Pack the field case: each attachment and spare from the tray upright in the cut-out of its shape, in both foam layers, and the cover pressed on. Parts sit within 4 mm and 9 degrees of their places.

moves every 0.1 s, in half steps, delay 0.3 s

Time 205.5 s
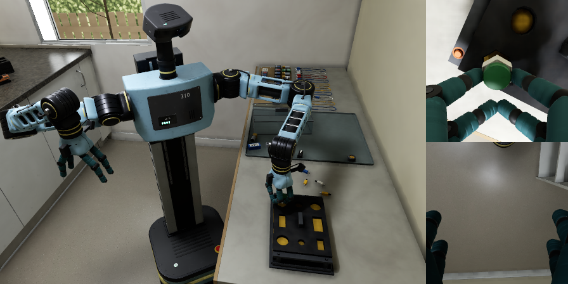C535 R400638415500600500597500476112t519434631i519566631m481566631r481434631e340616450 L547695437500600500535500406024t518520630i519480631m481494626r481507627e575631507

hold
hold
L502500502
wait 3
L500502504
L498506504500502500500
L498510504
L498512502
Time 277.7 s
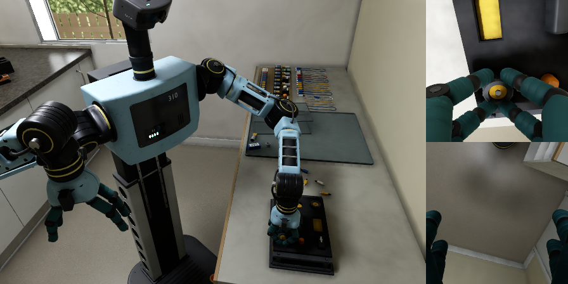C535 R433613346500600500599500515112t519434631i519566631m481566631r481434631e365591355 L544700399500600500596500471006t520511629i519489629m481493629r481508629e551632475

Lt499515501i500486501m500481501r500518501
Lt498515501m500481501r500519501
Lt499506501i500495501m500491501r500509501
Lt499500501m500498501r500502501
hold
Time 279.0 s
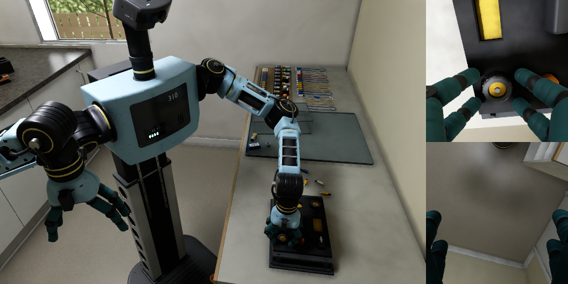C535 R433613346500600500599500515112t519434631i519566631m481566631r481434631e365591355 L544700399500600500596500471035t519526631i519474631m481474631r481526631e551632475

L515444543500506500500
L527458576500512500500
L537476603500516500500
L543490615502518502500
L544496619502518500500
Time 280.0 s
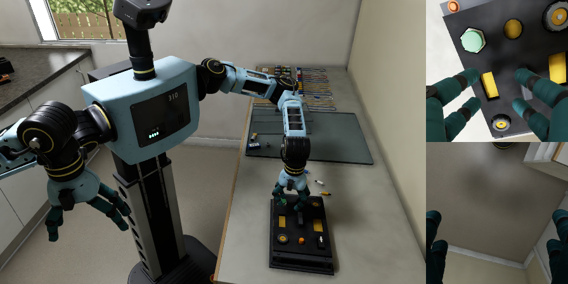C535 R433613346500600500599500515112t519434631i519566631m481566631r481434631e365591355 L555687428500600500590500457035t519526631i519474631m481474631r481526631e556623502

L545502615500520500500
L544500617500518500500
L542500619502518500500
L540502619502518500500
L540502617502518500500
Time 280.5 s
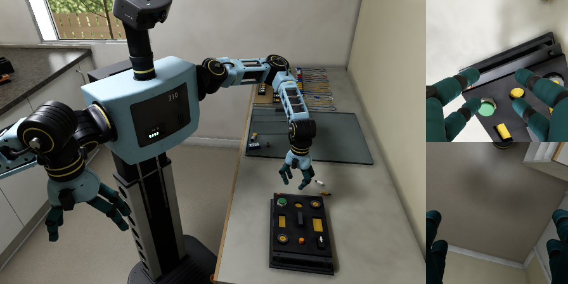C535 R433613346500600500599500515112t519434631i519566631m481566631r481434631e365591355 L565688453500600499583500444035t519526631i519474631m481474631r481526631e551612524

L540500617500518500500
L536500617500520500500
L526500620500522498500
L512502621502526498500e451454537
L496502622502528498500
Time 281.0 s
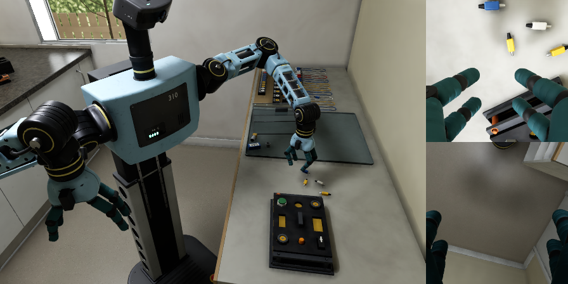C535 R433613346500600500599500515112t519434631i519566631m481566631r481434631e365591355 L574689476499600500575500434035t519526631i519474631m481474631r481526631e542600538

L474504619500530500500
L456506615500530500500
L437508606500530500500e440450528
L425508597502532500500
L414506589500532500500
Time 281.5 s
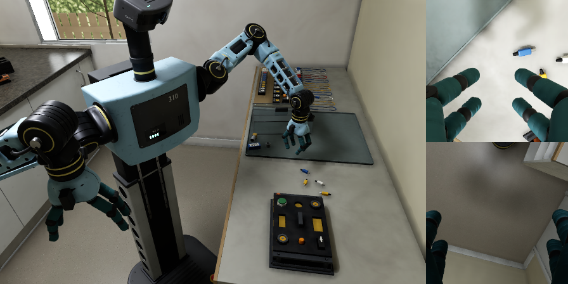C535 R433613346500600500599500515112t519434631i519566631m481566631r481434631e365592355 L575689505500600500559500419035t519526631i519474631m481474631r481526631e531589546

L408508584500532500500
L404504582500530502500e437456508
L405504580502530502500
L411508576502528502500
L419516569500526500500e458480503
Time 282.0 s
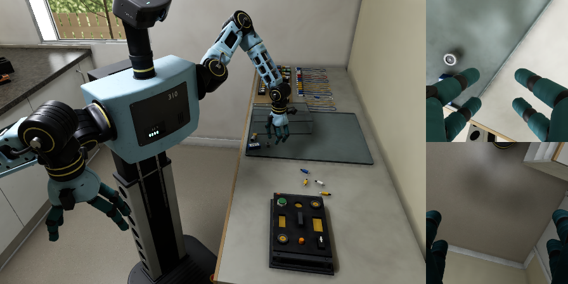C535 R433613346500600500599500515112t519434631i519566631m481566631r481434631e365591355 L558691526501600500538500407035t519526631i519474631m481474631r481526631e518577550

L438532554500520500500
L458546535500514500500
L477554519
L489550507
L498538502
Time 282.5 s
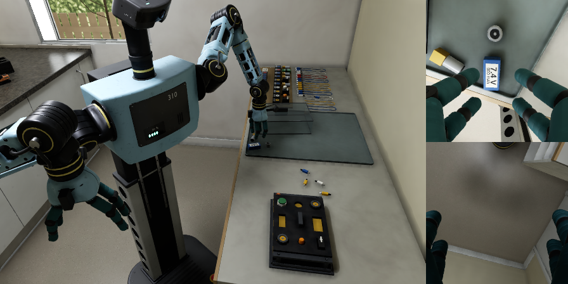C535 R433613346500600500599500515112t519434631i519566631m481566631r481434631e365591355 L540695541501600500519500402035t519526631i519474631m481474631r481526631e508571551

L498526500
hold
L498506500
hold
hold
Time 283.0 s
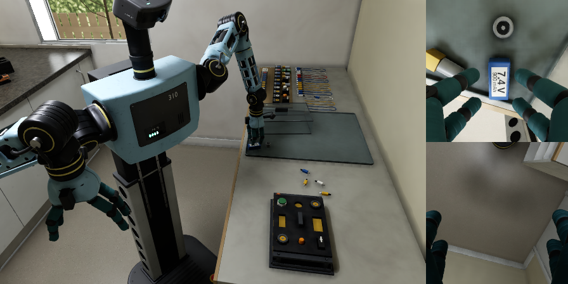C535 R433613346500600500599500515112t519434631i519566631m481566631r481434631e365591355 L538705542500600500517500402035t519526631i519474631m481474631r481526631e514577552

hold
hold
hold
L498498500
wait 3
L498506498
L498514496
L498520496
L498524498
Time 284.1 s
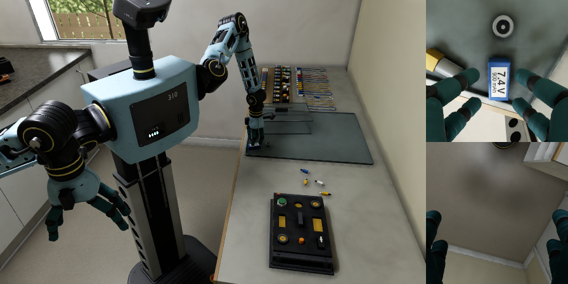C535 R433613346500600500599500515112t519434631i519566631m481566631r481434631e365591355 L538705542500600500518500402035t519526631i519474631m481474631r481526631e514578552

L498522500
L498520500
L500516500
L500512500
hold
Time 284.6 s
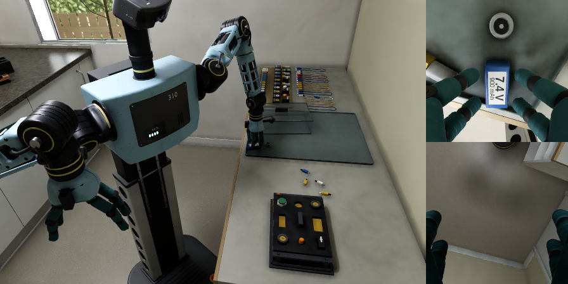C535 R433613346500600500599500515112t519434631i519566631m481566631r481434631e365591355 L538709541500600500517500402035t519526631i519474631m481474631r481526631e517581552

hold
L500500500
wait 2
Lt500495500i500505500m500505500r500495500
hold
Lm500505500
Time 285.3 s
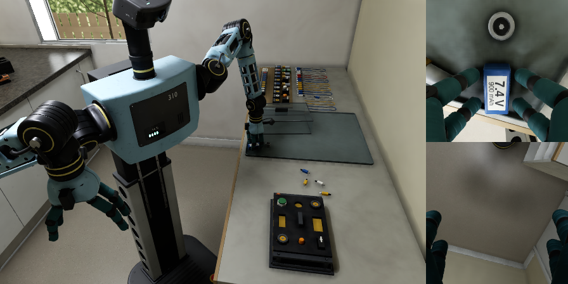C535 R433613346500600500599500515112t519434631i519566631m481566631r481434631e365591355 L538712541500600500517500402035t519526631i519474631m481474631r481526631e518584552

Lt500495500i500505500m500505500r500496500
Lt500495500i500505500m500505500r500496500
Lt500499500i500501500m500501500r500499500
Lt500495498i500509497m500510497r500491497
Lt500489496i500518493m500518493r500483494
Lt500485494i500524490m500524489r500477490
Li500522491m500523490r500478491
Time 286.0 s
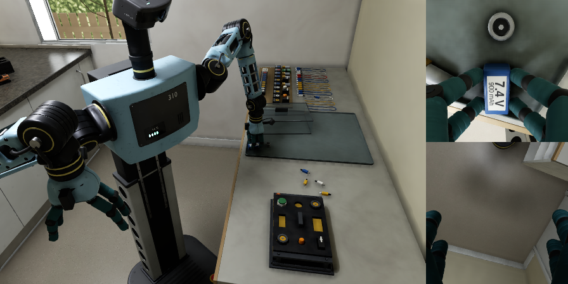C535 R433613346500600500599500515112t519434631i519566631m481566631r481434631e365591355 L538711541500600500517500402025t519520631i519479631m481479632r481521631e518584552

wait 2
L498486500e488490501
L500470502
L500450500
L504434498e464448496
L513418489498494500500
L528414476498488500500
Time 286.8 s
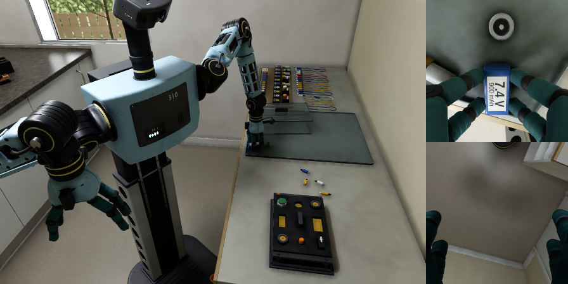C535 R433613346500600500599500515112t519434631i519566631m481566631r481434631e365591355 L538710541500600500518500402022t519519630i519481631m481481631r481519631e516582552

L551430451498478500500
L573454433500470500500e512502497
L590476418500462500500
L596486414500460500500
L598490414498458500500
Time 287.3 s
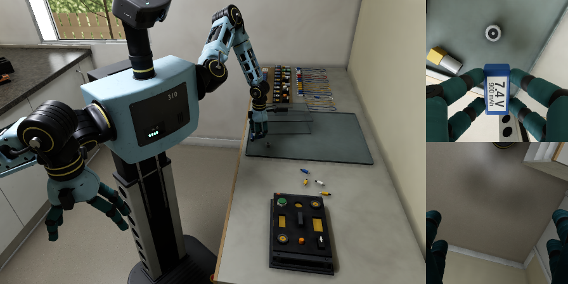C535 R433613346500600500599500515112t519434631i519566631m481566631r481434631e365591355 L543693538500600500524500403022t519519630i519481631m481481631r481519631e509571550

L598492414498460500500
L596492414498460498500
L592492412500460498500e565560480
L580490405500460498500
L567490396500462498500
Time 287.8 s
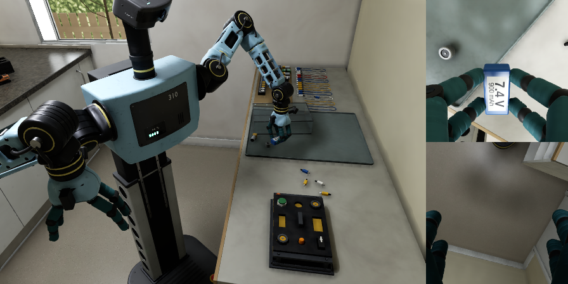C535 R433613346500600500599500515112t519434631i519566631m481566631r481434631e365591355 L563690520499600500551500414022t519519630i519481631m481481631r481519631e521579549

L540492386500466498500
L516494379500470498500
L500494374498474498500
L494494373498476498500
L492494371498476498500
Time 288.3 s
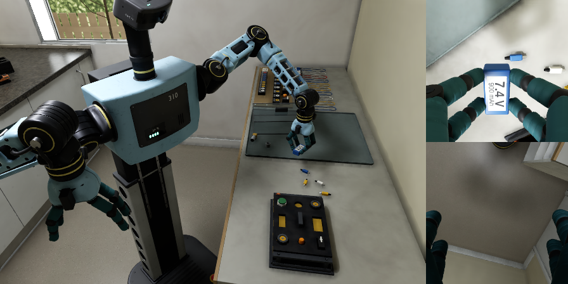C535 R434613346500600500599500515112t519434631i519566631m481566631r481434631e365591355 L580688498499600500574501433022t519519630i519481631m481481631r481519631e535592544

L490494371500476498500
L490494373500476500500
L490496373500476500500e545556419
L490496373498476500500
L490498373498478498500
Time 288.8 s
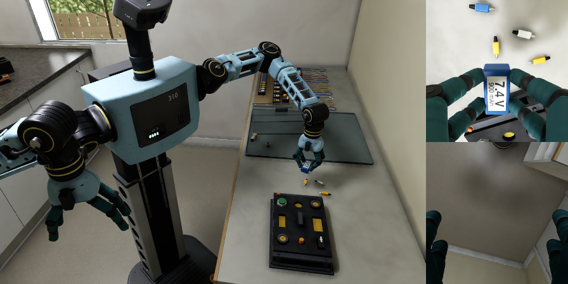C535 R433613346500600500599500515112t519434631i519566631m481566631r481434631e365591355 L580687470500600500586500448022t519519630i519481631m481481631r481519631e546605533

L490496371498478498500
L488496371500476498500
L490496377498478500500
L489502387498480500500
L492510405498482498500
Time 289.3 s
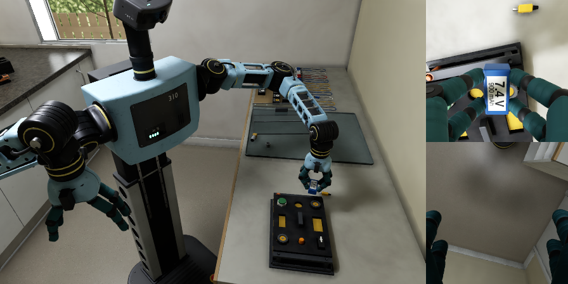C535 R433613346500600500599500515112t519434631i519566631m481566631r481434631e365591355 L579687442500600500593500464022t519519630i519481631m481481631r481519631e555617513

L493520423498484498500
L495530452
L498538476
L498536496
L500528502
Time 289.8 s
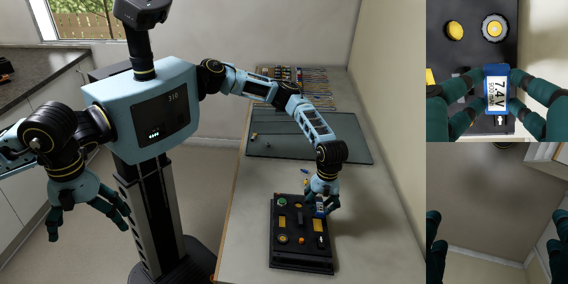C535 R433613346500600500599500515112t519434631i519566631m481566631r481434631e365591355 L577687419500600500598500478022t519519630i519481631m481481631r481519631e557623491

hold
hold
L498500502
hold
hold
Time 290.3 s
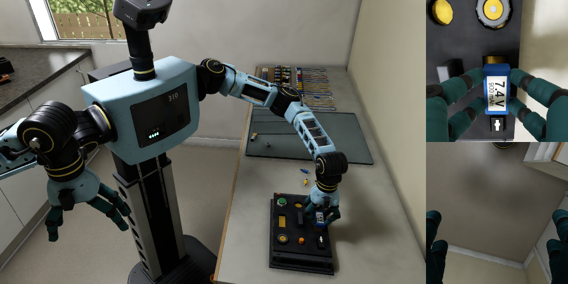C535 R433613346500600500599500515112t519434631i519566631m481566631r481434631e365591355 L577694414500600500598500481022t519519630i519481631m481481631r481519631e556626487

hold
hold
L500498504
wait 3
L498504504500498500500
L500508504
L500510504502498502500
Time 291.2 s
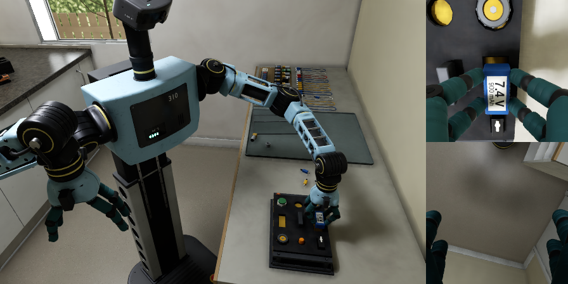C535 R433613346500600500599500515112t519434631i519566631m481566631r481434631e365591355 L577695414501600500598499481022t519519630i519481631m481481631r481519631e556626487

L500510504500498502500
L498510502
L498512502500498500500
L500510502
L500508504
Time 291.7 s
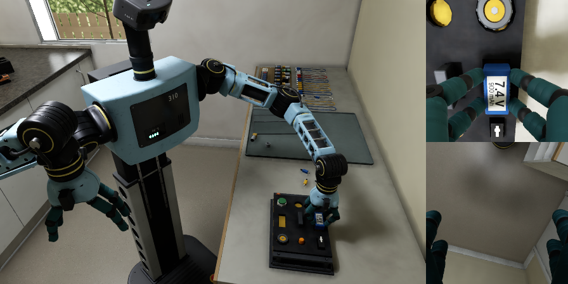C535 R433613346500600500599500515112t519434631i519566631m481566631r481434631e365591355 L577697415500600500598500482022t519519630i519481631m481481631r481519631e556627487

L500506504
L500506502
L500504502
Lt500487496i500522491
hold
